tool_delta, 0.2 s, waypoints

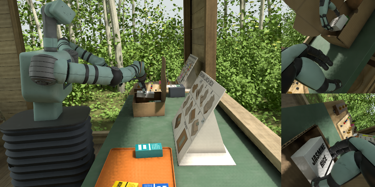R 8 338 1417, 25 97 0, 0 0 100, 53, tips 13 7 105, 18 72 105, 4 72 105. L -186 316 1587, 16 99 -6, -93 17 33, 32, tips 13 -17 105, 17 -62 106, 4 -62 105. Base. Camera 434, -1 24 97, 100 6 0

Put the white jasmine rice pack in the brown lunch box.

R500500506500499500485t501519498i500489499m500492499 L500501506500500500500t500499500i500500500m500500501 B500500500
